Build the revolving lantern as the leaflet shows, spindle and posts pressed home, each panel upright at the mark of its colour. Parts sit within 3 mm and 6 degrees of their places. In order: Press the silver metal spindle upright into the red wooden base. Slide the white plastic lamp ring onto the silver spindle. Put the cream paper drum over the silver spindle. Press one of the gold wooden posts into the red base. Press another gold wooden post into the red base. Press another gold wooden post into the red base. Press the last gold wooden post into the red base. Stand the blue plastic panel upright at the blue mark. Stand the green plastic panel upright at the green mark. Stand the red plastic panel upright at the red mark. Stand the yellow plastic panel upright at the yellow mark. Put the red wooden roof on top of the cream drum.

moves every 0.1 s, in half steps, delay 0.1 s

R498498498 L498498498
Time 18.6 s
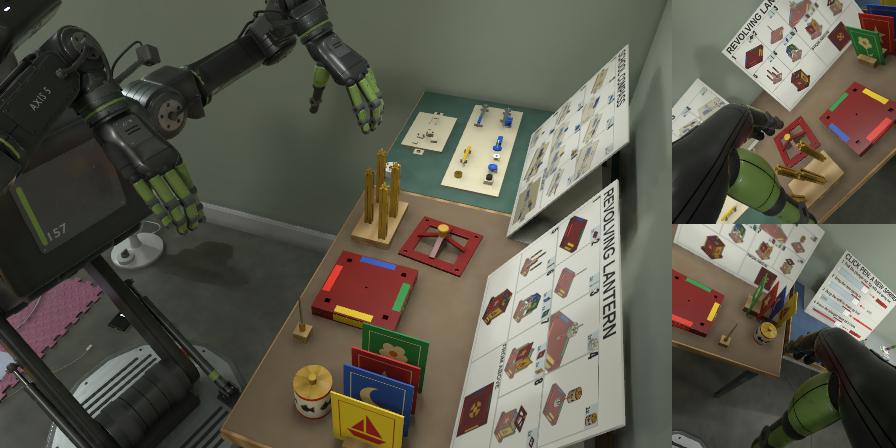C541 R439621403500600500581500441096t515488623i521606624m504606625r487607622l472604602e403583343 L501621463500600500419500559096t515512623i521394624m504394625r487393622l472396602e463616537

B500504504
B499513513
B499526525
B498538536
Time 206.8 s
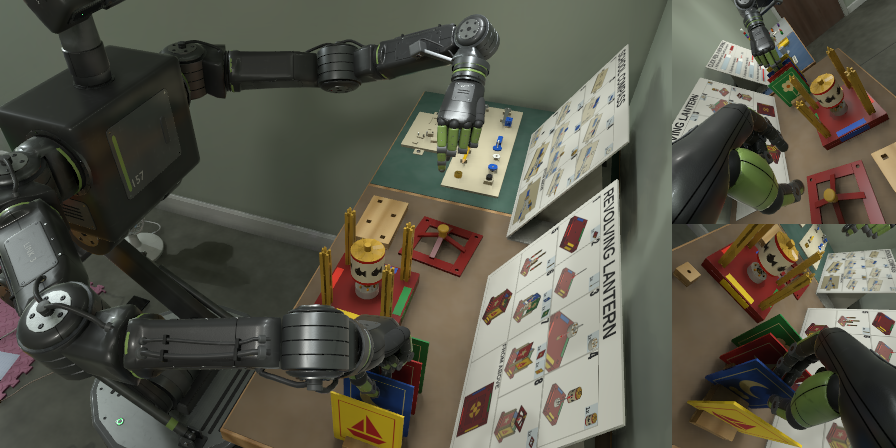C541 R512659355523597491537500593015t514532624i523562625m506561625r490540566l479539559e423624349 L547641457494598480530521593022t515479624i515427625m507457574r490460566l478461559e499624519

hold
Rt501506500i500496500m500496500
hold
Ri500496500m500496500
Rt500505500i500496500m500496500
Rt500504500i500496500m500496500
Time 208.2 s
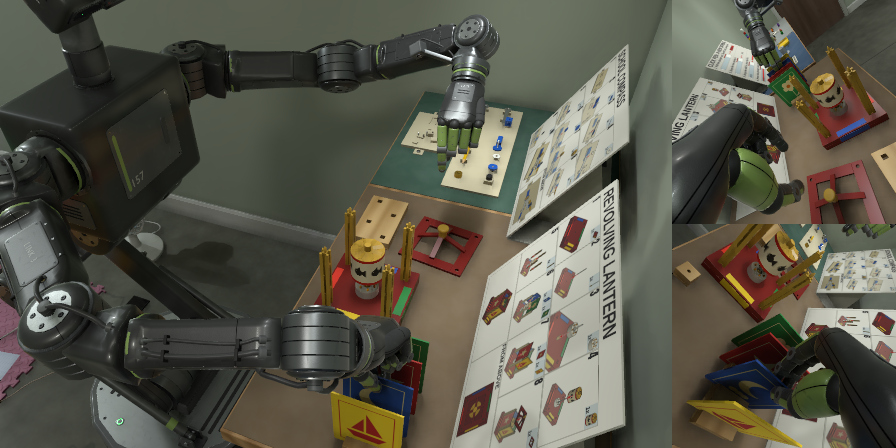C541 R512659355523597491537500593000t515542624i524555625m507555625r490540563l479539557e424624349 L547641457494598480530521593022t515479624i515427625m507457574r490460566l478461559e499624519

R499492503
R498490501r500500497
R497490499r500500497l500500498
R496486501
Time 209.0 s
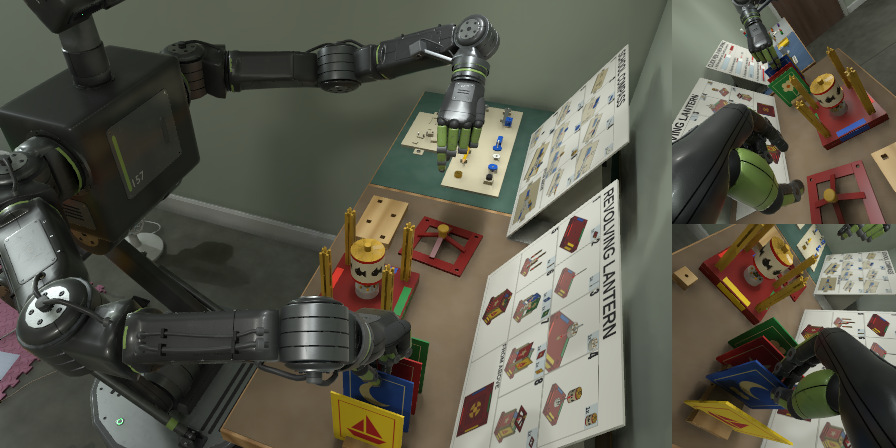C541 R512655355523597491537500593000t515541624i524554625m506554625r490540558l479540552e424622349 L547641457494598480530521593022t515479624i515427625m507457574r490460566l478461559e499624519

R499478503i498494498m500495498r500502499l500501499
R499478503
R499480503
hold
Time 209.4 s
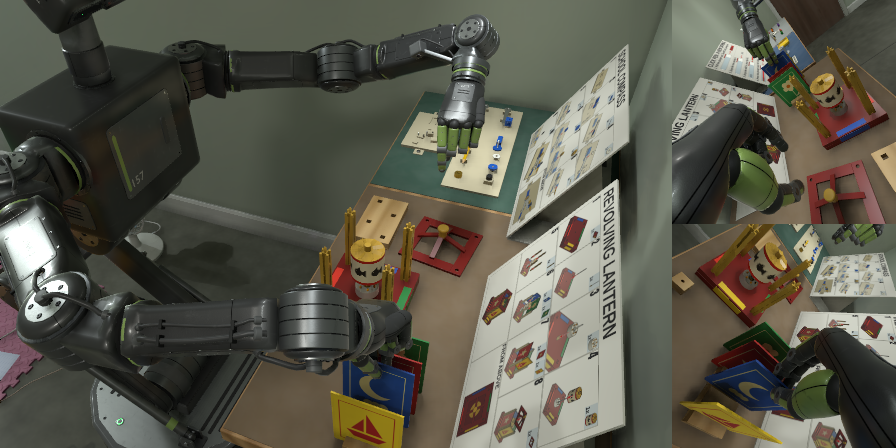C541 R512651355523597491537500593000t515541624i523554625m506554625r490542556l478541551e425620349 L547641457494598480530521593022t515479624i515427625m507457574r490460566l478461559e499624519

hold
R496498501
hold
R496496501
R498488501
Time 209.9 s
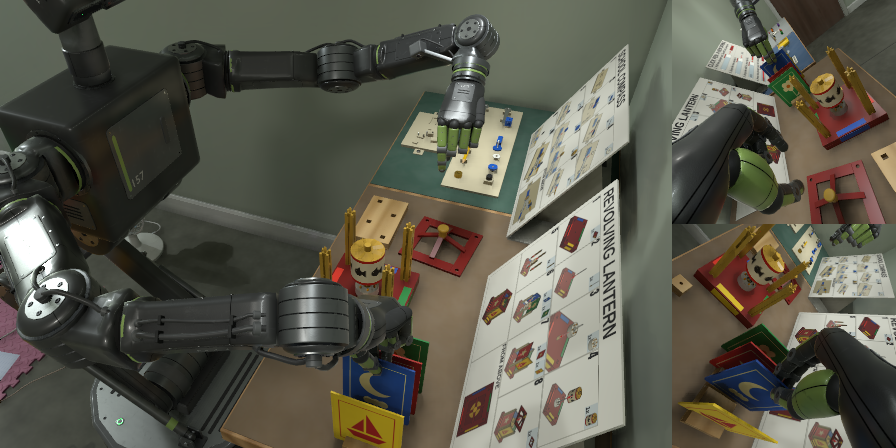C541 R512650355523597491537500593000t515541624i523554625m506554625r490542556l478542551e425619350 L547641457494598480530521593022t515479624i515427625m507457574r490460566l478461559e499624519

R498478501
R498468501502500499500
R498462501e510476509
R496452501502498499500e509470512
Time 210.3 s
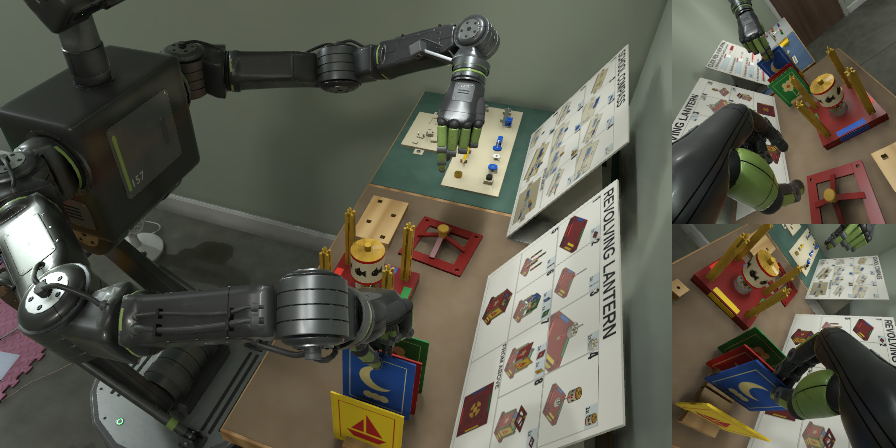C541 R512645355523597492537499593000t515541624i523554625m506554625r490542556l478542551e425618350 L547641457494598480530521593022t515479624i515427625m507457574r490460566l478461559e499624519

R494448500502498499500
R494452500502500499500
R492456501502500499500
R494456502502500499500
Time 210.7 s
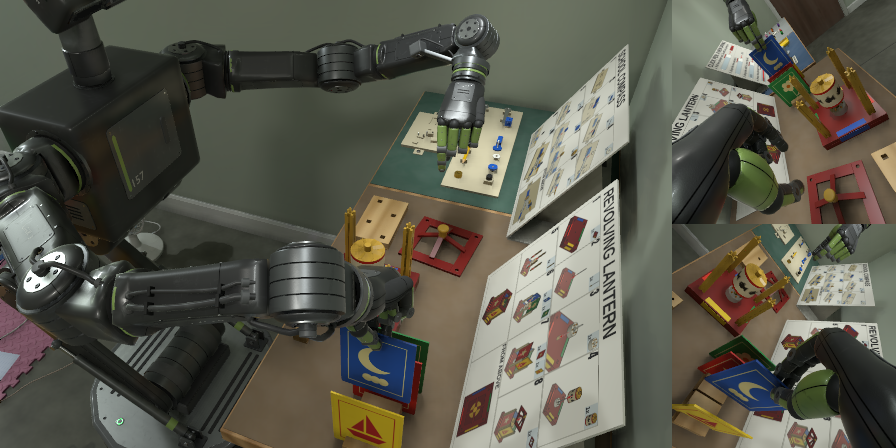C541 R511635355523597493536498593000t515541624i523554625m506554625r490542556l478542551e427612352 L547641457494598480530521593022t515479624i515427625m507457574r490460566l478461559e499624519

R494456502
R494460502
R493462505
R495464515
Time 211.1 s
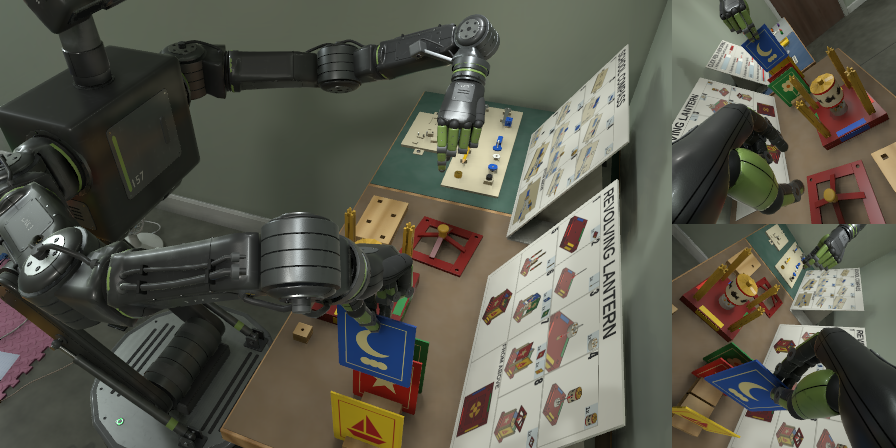C541 R511627355524597494536497593000t515541624i523554625m506554625r490542556l478542551e428607354 L547641457494598480530521593022t515479624i515427625m507457574r490460566l478461559e499624519

R495466526
R491468536
R489470543
R492478544502500499500
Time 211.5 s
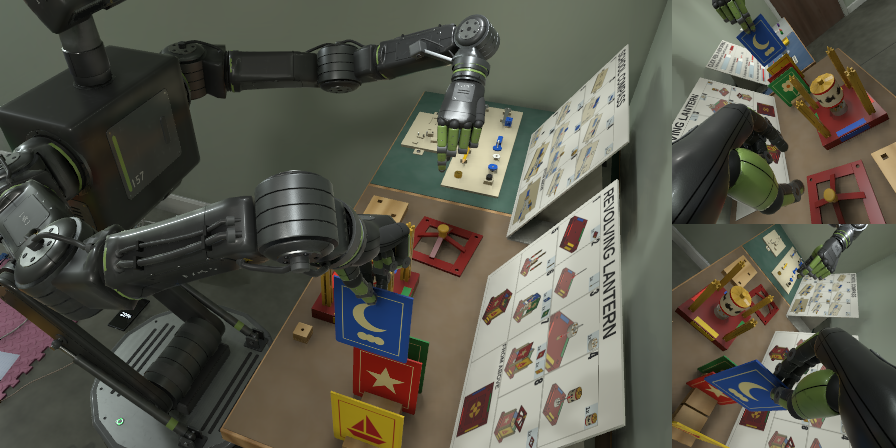C541 R510620361523597494536497593000t515541624i523554625m506554625r490542556l478542551e428605355 L547641457494598480530521593022t515479624i515427625m507457574r490460566l478461559e499624519

R494486545e492494497
R495492543
R497492542
R498494544
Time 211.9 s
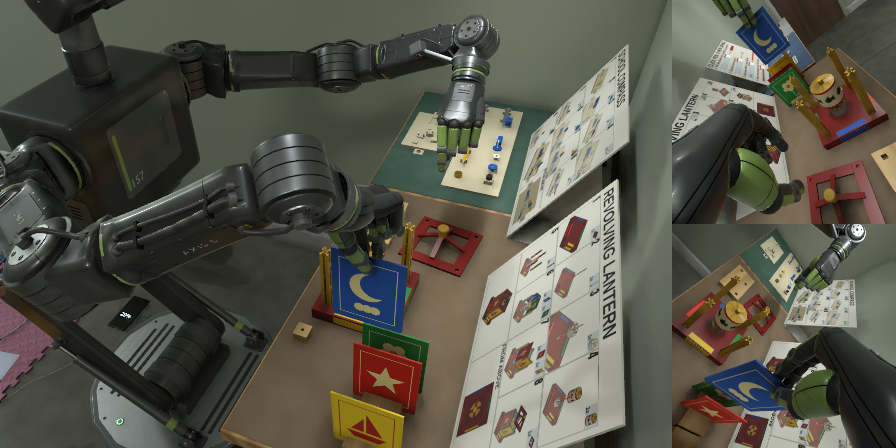C541 R509617370524597494536497593000t515541624i523554625m506554625r490542556l478542551e426603353 L547641457494598480530521593022t515479624i515427625m507457574r490460566l478461559e499624519

R498492548
R498492548
R500494548
R500496548
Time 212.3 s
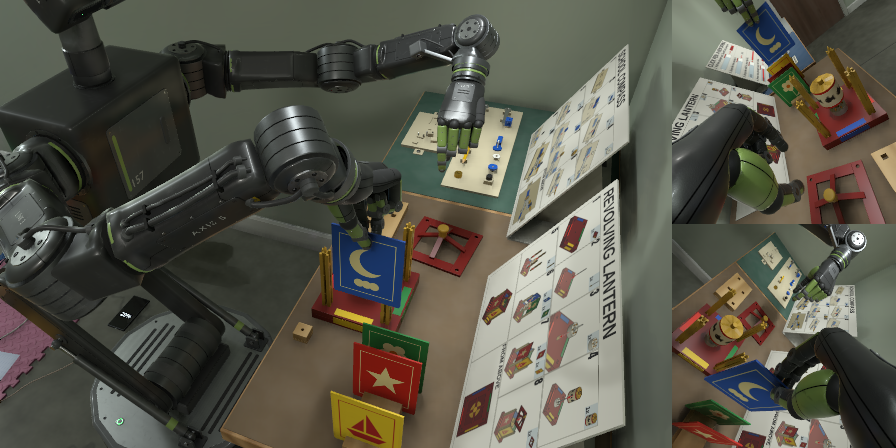C541 R509616380524597494536496593000t515541624i523554625m506554625r490542556l478542551e426604354 L547641457494598480530521593022t515479624i515427625m507457574r490460566l478461559e499624519

R498498548
R498498548
R499496546
R500494548e511492511
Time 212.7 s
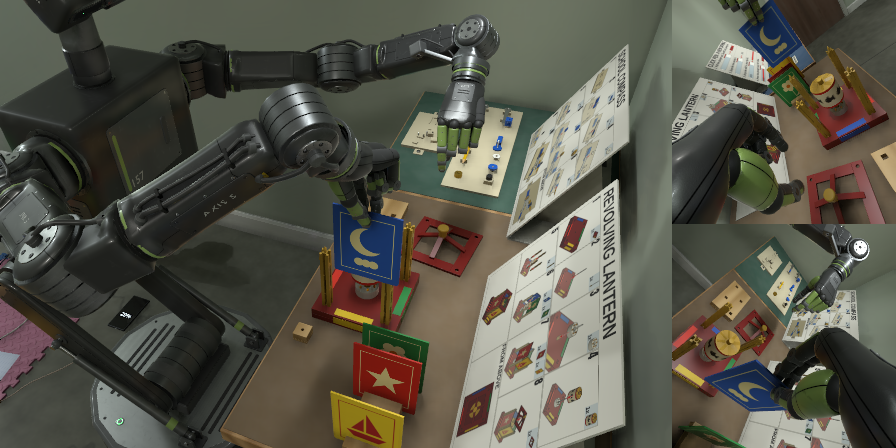C541 R509616390524597495536496593000t515541624i523554625m506554625r490542556l478542551e428604355 L547641457494598480530521593022t515479624i515427625m507457574r490460566l478461559e499624519

R498494550e509488512
R500496549
R503496546
R505496545t501510496r500501499
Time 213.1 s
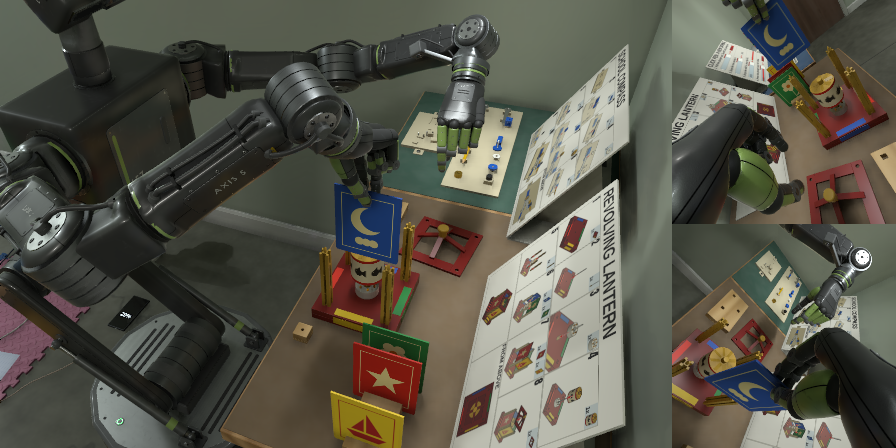C541 R510616400523597495536496593000t515541624i523554625m506554625r490542556l478542551e429602357 L547641457494598480530521593022t515479624i515427625m507457574r490460566l478461559e499624519

R503498546
R503500546
R506500547
R504500543
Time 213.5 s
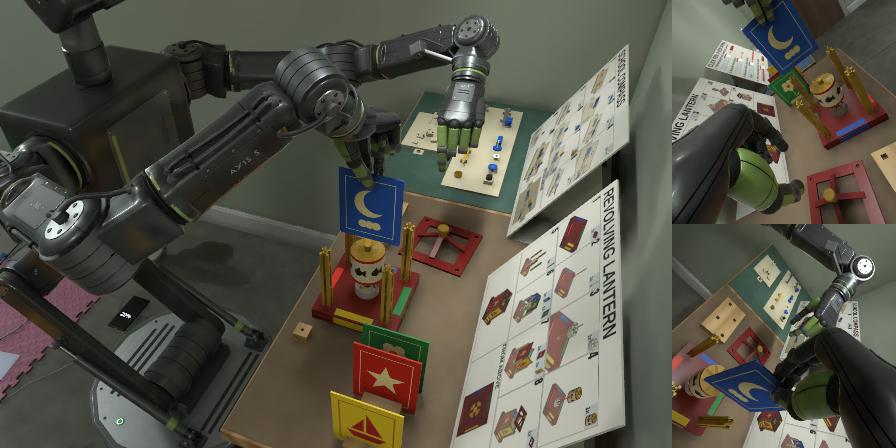C541 R512616410523597495536496593000t515541624i523554625m506554625r490543556l478542550e433601360 L547641457494598480530521593022t515479624i515427625m507457574r490460566l478461559e499624519

R504500543
R506500543
R507500545e519490525
R507500545e516490524
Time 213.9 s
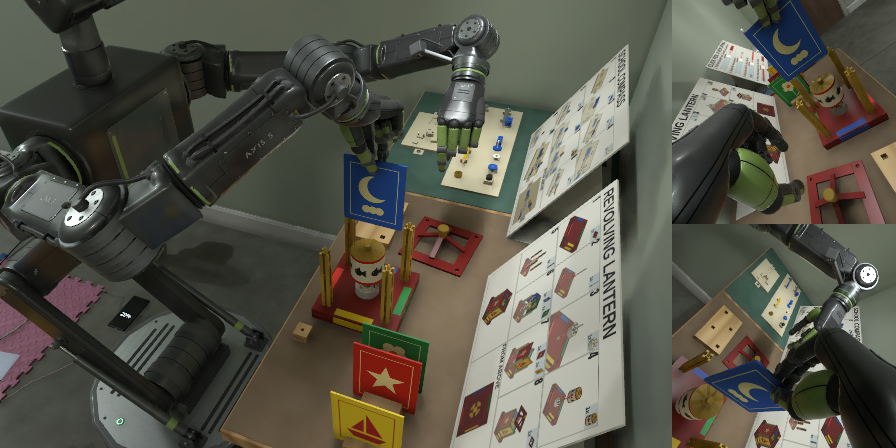C541 R513616420523597495536496593000t515541624i523554625m506554625r490543556l478542550e437601365 L547641457494598480530521593022t515479624i515427625m507457574r490460566l478461559e499624519

R505502541e515494522
R504506533
R503510525
R502512516
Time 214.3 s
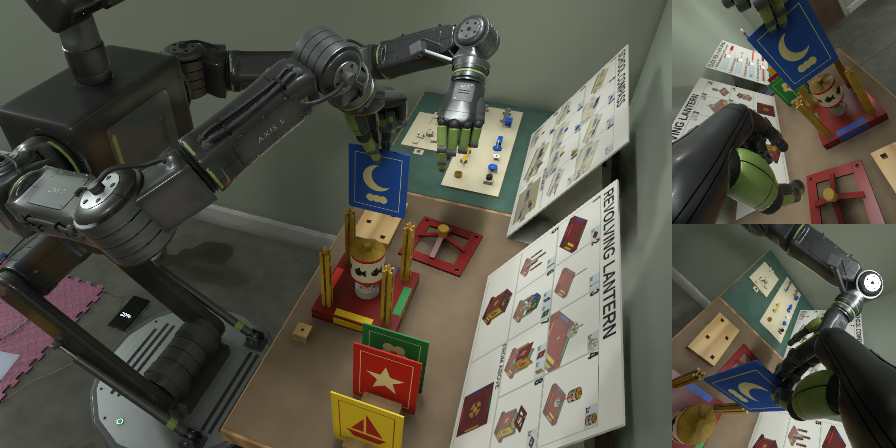C541 R515617428523597495536496593000t515541624i523554625m506554625r490543556l478542550e440599369 L547641457494598480530521593022t515479624i515427625m507457574r490460566l478461559e499624519

R502510510
R500504504
hold
hold
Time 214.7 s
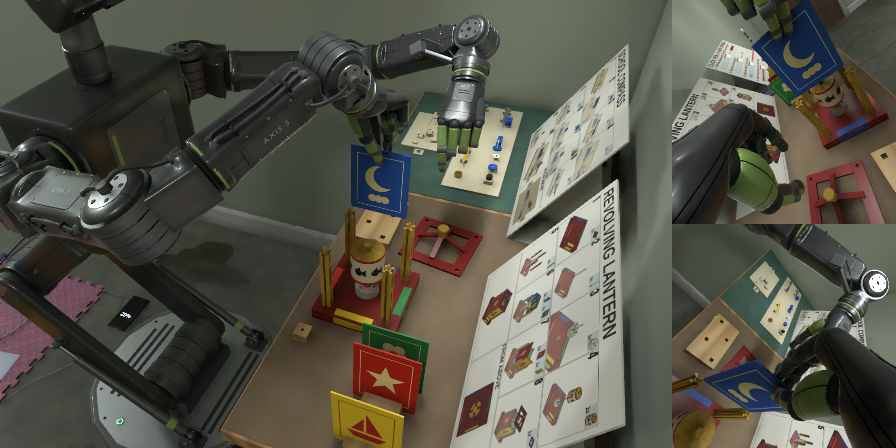C541 R516620430524597495536496593000t515541624i523554625m506554625r490543556l478542550e441600370 L547641457494598480530521593022t515479624i515427625m507457574r490460566l478461559e499624519

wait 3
R495498498
hold
hold
R499498498
R499500498
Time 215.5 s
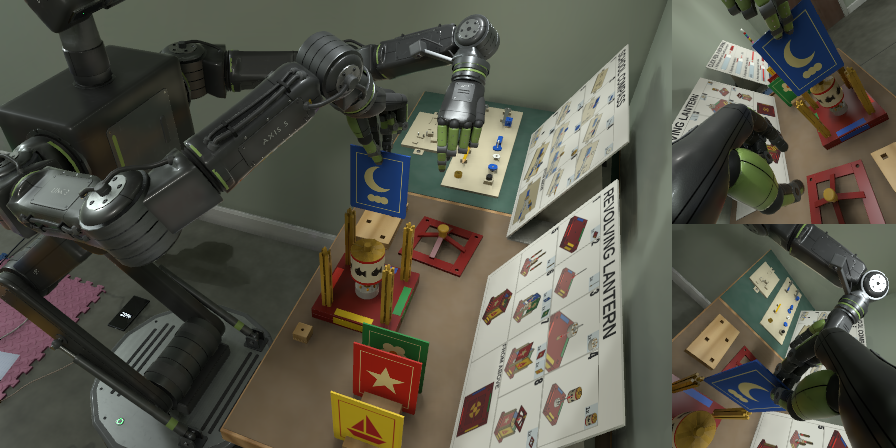C541 R516620430524597495536496593000t515541624i523554625m506554625r490543556l478542550e441600370 L547641457494598480530521593022t515479624i515427625m507457574r490460566l478461559e499624519

R499502498502500499500
R499504496
R499506496
R497506499
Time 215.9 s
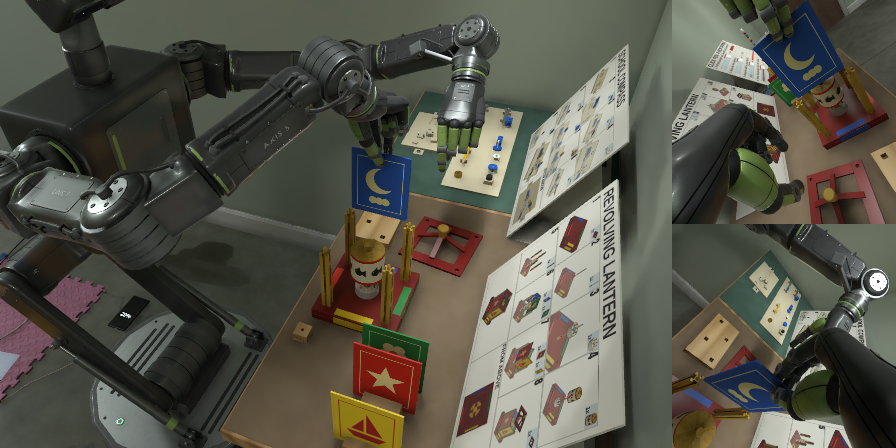C541 R516621430524597495536495593000t515541624i523554625m506554625r490543556l478542550e441601370 L547641457494598480530521593022t515479624i515427625m507457574r490460566l478461559e499624519

R497506499
R497504499
R497504499
hold
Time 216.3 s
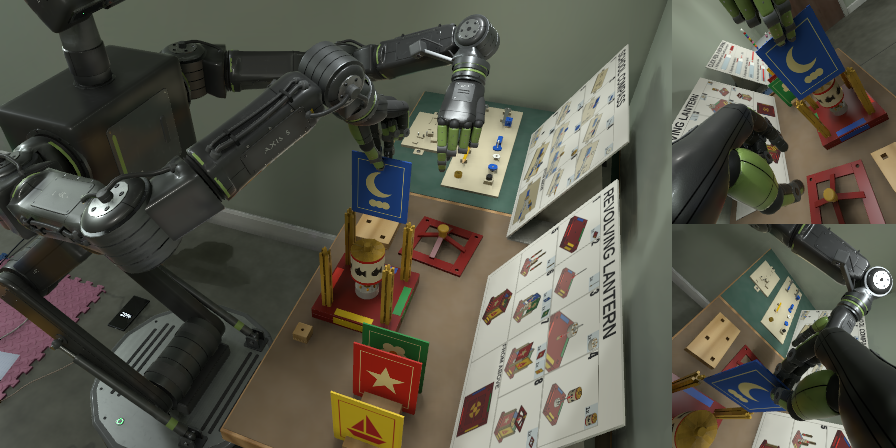C541 R516622430524597495536496593000t515541624i523554625m506554625r490543556l478542550e441602369 L547641457494598480530521593022t515479624i515427625m507457574r490460566l478461559e499624519

hold
R497498499
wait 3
R497500499502500499500
R497504499
R497506499t501510497i499494497m500495497
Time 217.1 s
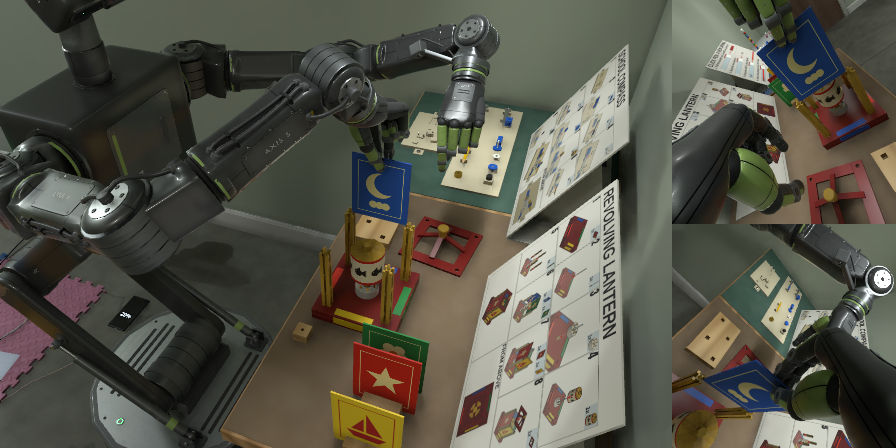C541 R516623430524597496536495593000t515541624i523554625m506554625r490543556l478542550e441602369 L547641457494598480530521593022t515479624i515427625m507457574r490460566l478461559e499624519

R496506500
R496506500
R497506499
R499506498
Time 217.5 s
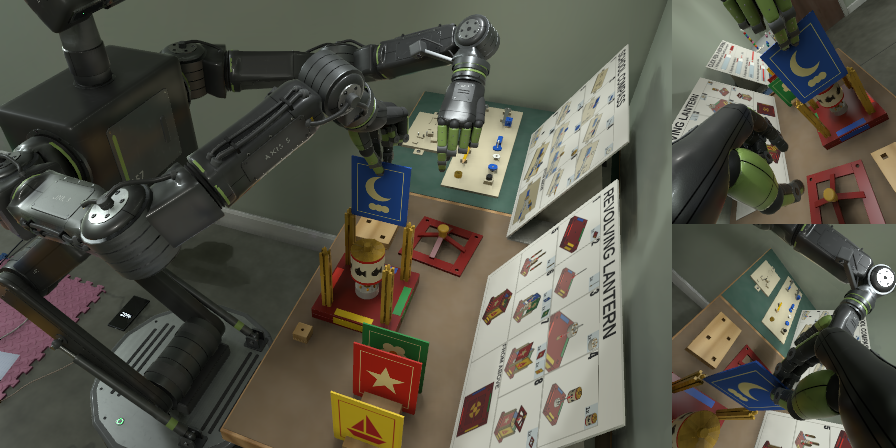C541 R516625430524597496536495593000t515541624i523554625m507554624r490543556l478542550e441604368 L547641457494598480530521593022t515479624i515427625m507457574r490460566l478461559e499624519

R499506498
R497506499
R497506499
R497506499
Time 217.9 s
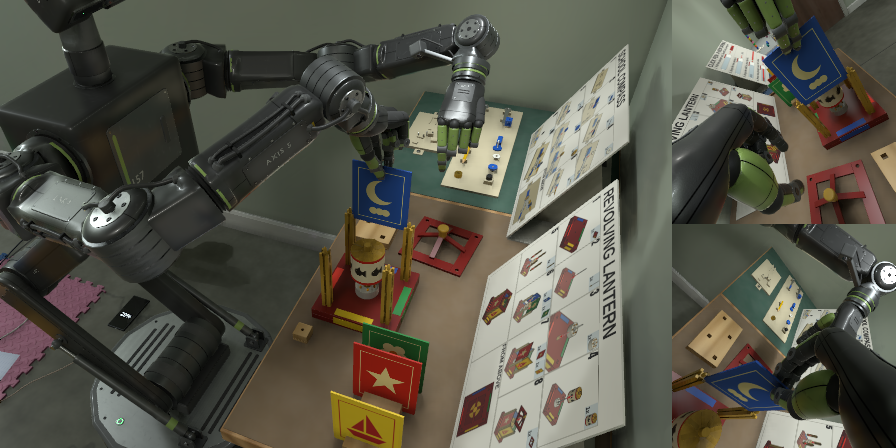C541 R517626429524597496536495593000t515541624i523554625m507554624r490543556l478542550e441605368 L547641457494598480530521593022t515479624i515427625m507457574r490460566l478461559e499624519

hold
R496500500
hold
hold
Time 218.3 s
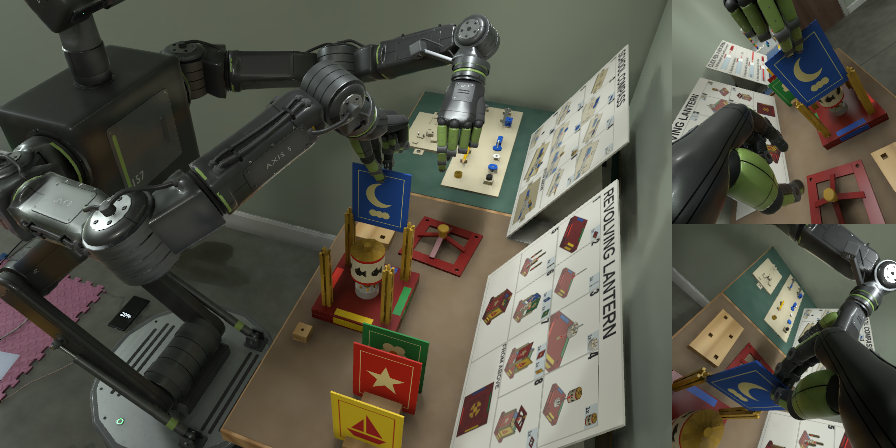C541 R517628429524597496536495593000t515541624i523554625m507554624r490543556l478542550e441605368 L547641457494598480530521593022t515479624i515427625m507457574r490460566l478461559e499624519

hold
R498500501
R498504501
R496508500
R495510498
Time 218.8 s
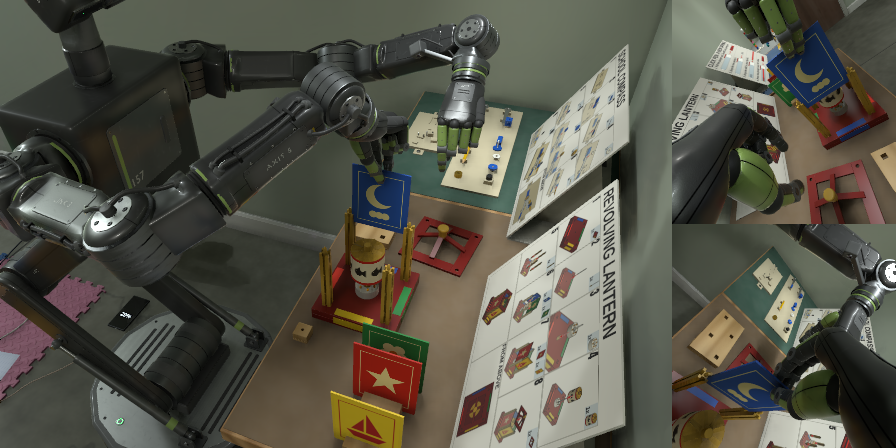C541 R517629430524597496536495593000t515541624i523554625m507554624r490543556l478542550e441606368 L547641457494598480530521593022t515479624i515427625m507457574r490460566l478461559e499624519

R495514498
R497518499
R498520501
R498520501e502506499
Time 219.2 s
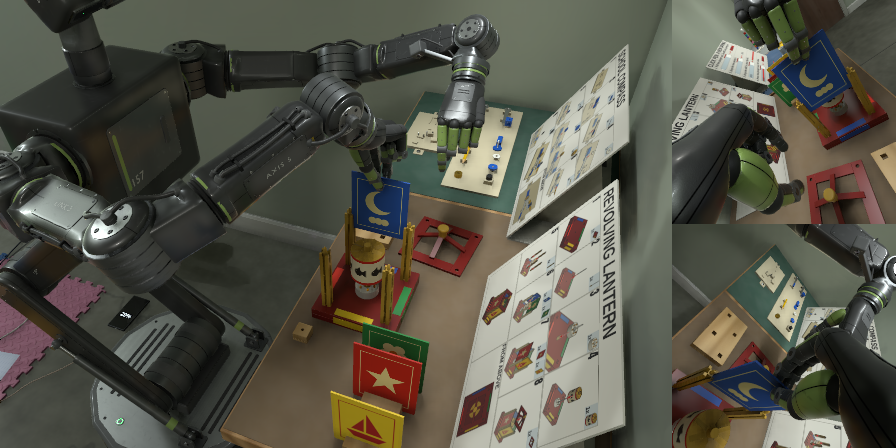C541 R516632430524597496536495593000t515541624i523554625m507554624r490543556l478542550e440608366 L547641457494598480530521593022t515479624i515427625m507457574r490460566l478461559e499624519

R498518501e496506495
R497516499
R497518499
R497520499t502511497i499495499m499495498
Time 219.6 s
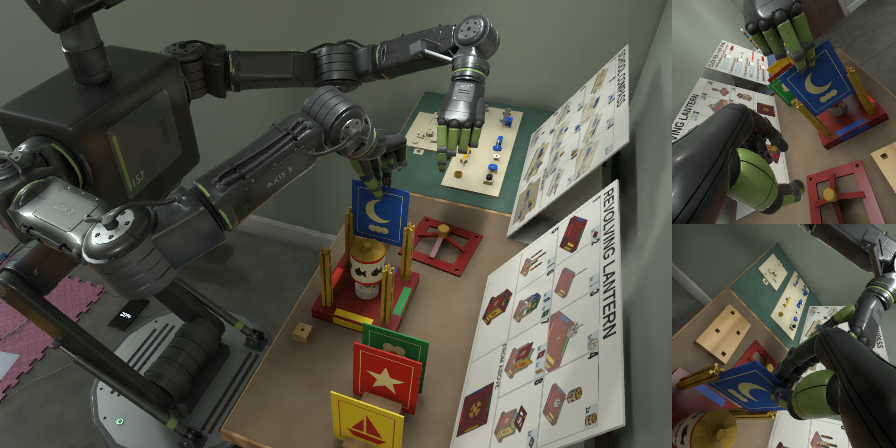C541 R517637430524597496536495593000t515541624i523554625m507554624r490543556l478542550e440609366 L547641457494598480530521593022t515479624i515427625m507457574r490460566l478461559e499624519

R497518499
R496512501
R496508501
R496506500
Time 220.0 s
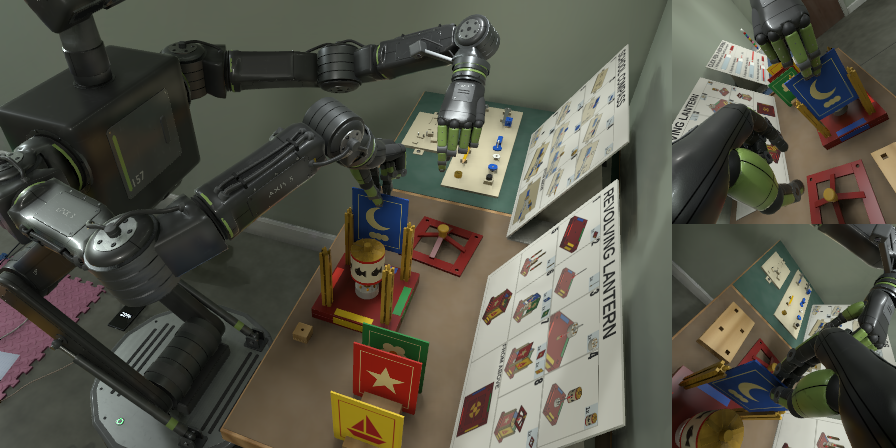C541 R516641430524597496536495593000t515541625i523554626m506554625r490543556l478542550e440611365 L547641457494598480530521593022t515479624i515427625m507457574r490460566l478461559e499624519

hold
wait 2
R497500499
R497504499
R497508499
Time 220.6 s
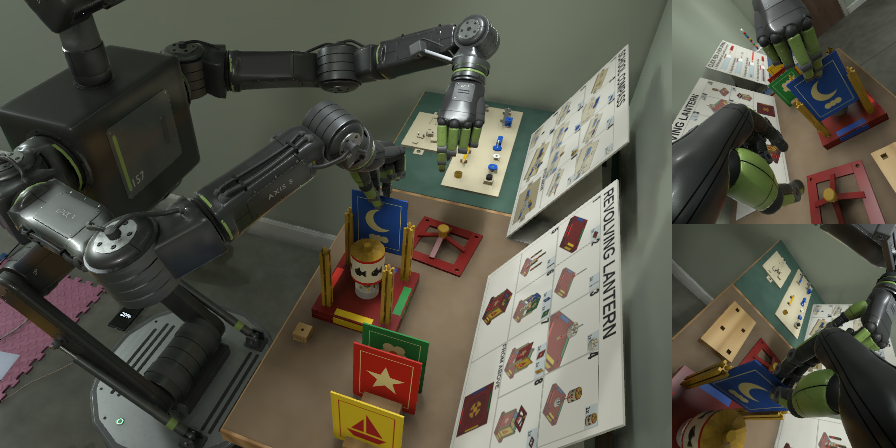C541 R516641430524597496536495593000t515541625i523554626m506554625r490543556l478542550e440612365 L547641457494598480530521593022t515479624i515427625m507457574r490460566l478461559e499624519

R498512501
R497516499
R497518499
R497518499
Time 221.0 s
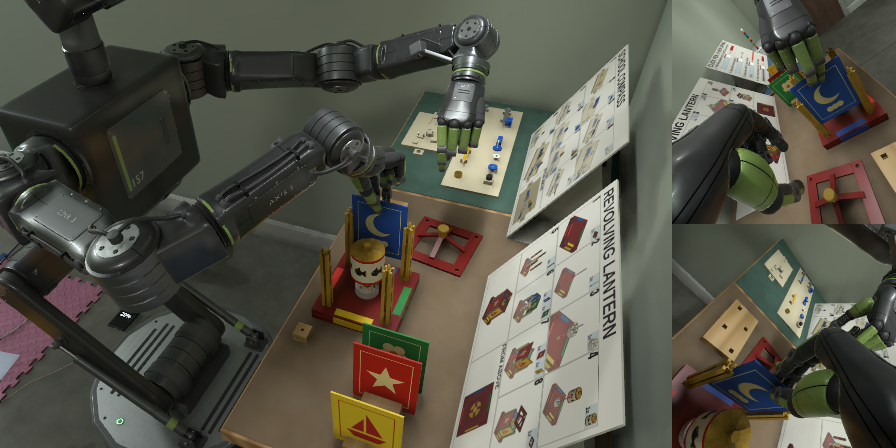C541 R516645430524597496536495593000t515541625i523554626m506554625r490543556l478542550e440614364 L547641457494598480530521593022t515479624i515427625m507457574r490460566l478461559e499624519

R498516501
R498516501
R497516499
R499518498
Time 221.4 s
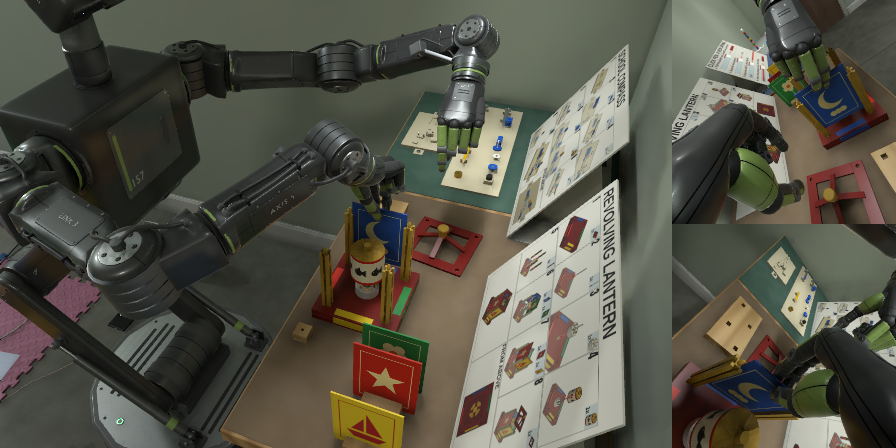C541 R516649430524597496536495593000t515541625i523554626m506554625r490543556l478542550e440616364 L547641457494598480530521593022t515479624i515427625m507457574r490460566l478461559e499624519

R499518498
R498516501e500502500
R496512500
R496508500
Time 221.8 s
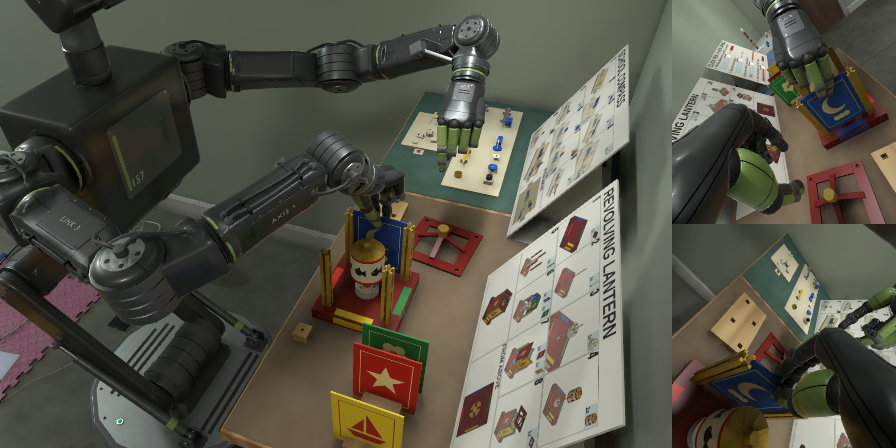C541 R517653430524597496536495593000t515541625i523554626m506554625r490543556l478542550e440618364 L547641457494598480530521593022t515479624i515427625m507457574r490460566l478461559e499624519

R497506499
hold
hold
hold
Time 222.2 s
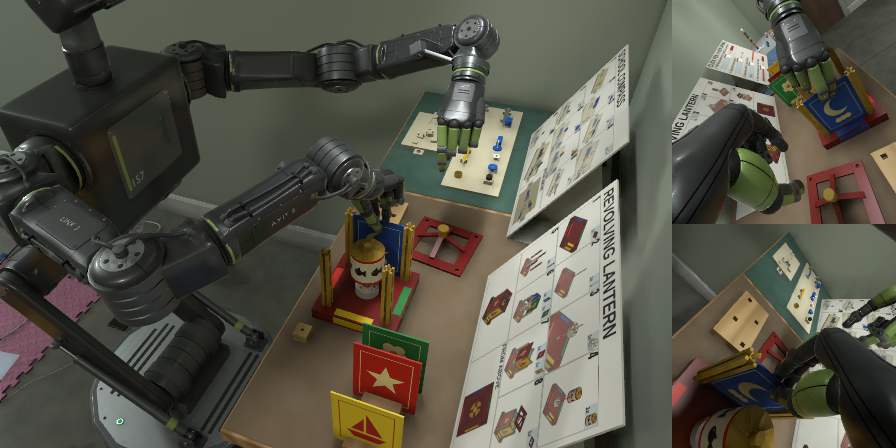C541 R517655430524597496536495593000t515541625i523554626m506554625r490543556l478542550e439618363 L547641457494598480530521593022t515479624i515427625m507457574r490460566l478461559e499624519

R497500499
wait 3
Rt500505498i500497499m500497499
Rt501500500i500499500m500499500
Rt500498500i500502500m500502500
Rt500496500i500504500m500505500
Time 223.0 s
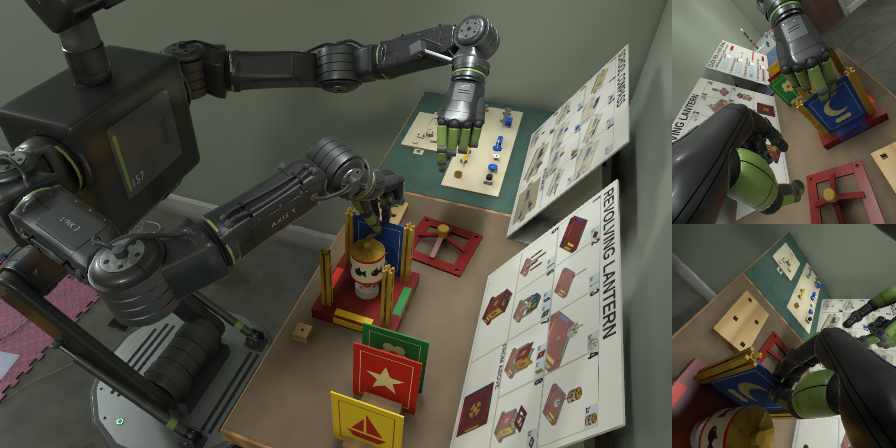C541 R517655430524597496536495593000t515540625i524555626m506554625r490543556l478542550e439618363 L547641457494598480530521593022t515479624i515427625m507457574r490460566l478461559e499624519

Rt500493500i500507500m500508500r500499502l500499501
R496498501m500505500r500496503l500499503
Rt500496500i500503500m500502500r500498506l501498506
Rm500499500r500499504l501499504
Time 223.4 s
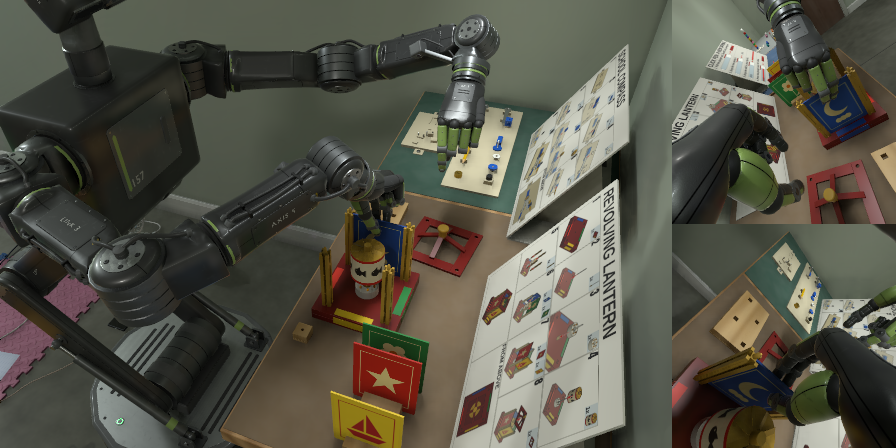C541 R516655430524597496536495593013t515533625i524561626m506561625r490541558l478541552e439618363 L547641457493598480530521593022t515479624i515427625m507457574r490460566l478461559e499624519

Rr500500503
Ri500499500r500501504l500500502
hold
R497498499
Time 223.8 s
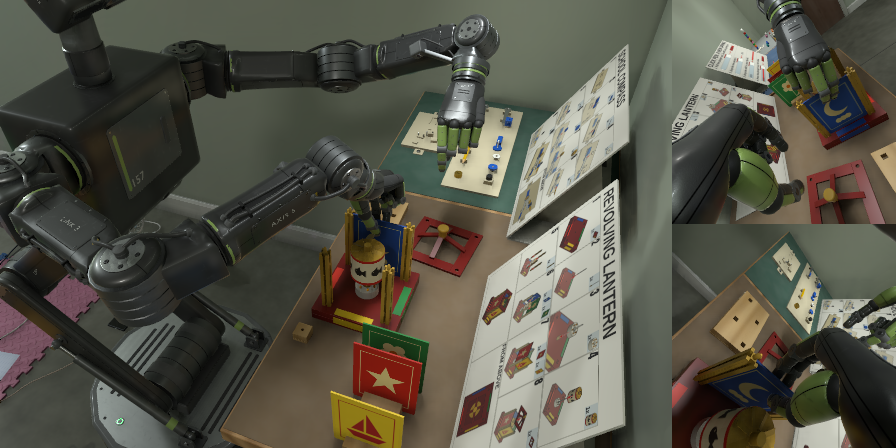C541 R516655430524597496536495593013t515533625i524561626m506560625r490541563l479540556e439618363 L547641457494598480530521593022t515479624i515427625m507457574r490460566l478461559e499624519

Rr500500502l500500502
R497494499
R497484499r500499501
R500474500i500501500m500501500l500500501
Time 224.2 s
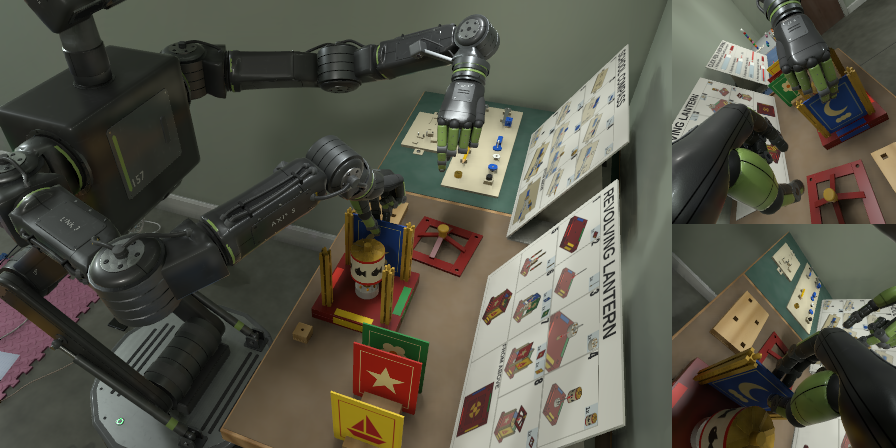C541 R516654430524597496536495593012t515533625i524560626m506560625r490541566l478540559e439618363 L547641457494598480530521593022t515479624i515427625m507457574r490460566l478461559e499624519

R500468500
R498464501
R497462499
R497466488498502501500
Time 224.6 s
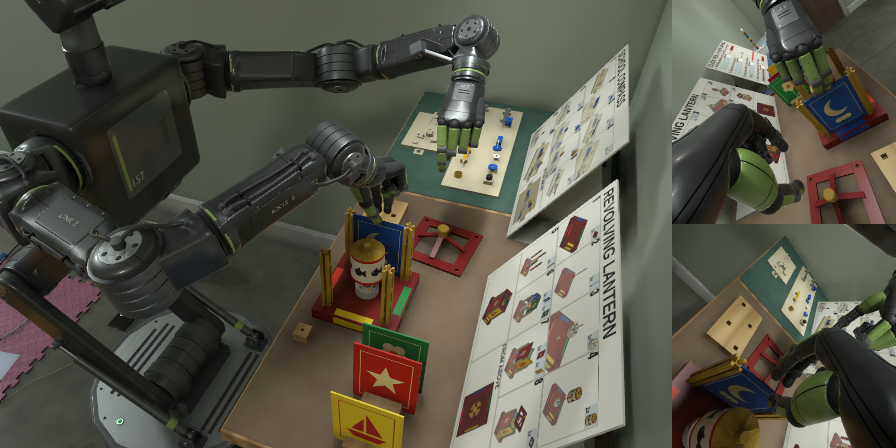C541 R517648430524597496536495593013t515533625i524561626m506561625r490540566l478540559e440616364 L547641457494598480530521593022t515479624i515427625m507457574r490460566l478461559e499624519

R498472468494502502500
R501480454493502503500
R499490449
R497496449498500501500
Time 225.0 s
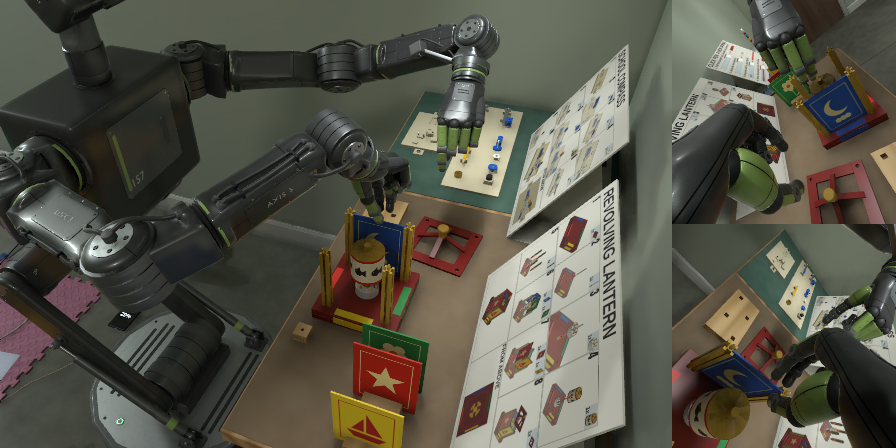C541 R517643423522597492537499593013t515533625i524561626m506561625r490540566l478540559e439613364 L547641457494598480530521593022t515479624i515427625m507457574r490460566l478461559e499624519

R499498449e488500485
R502498450
R500498452
R500498452
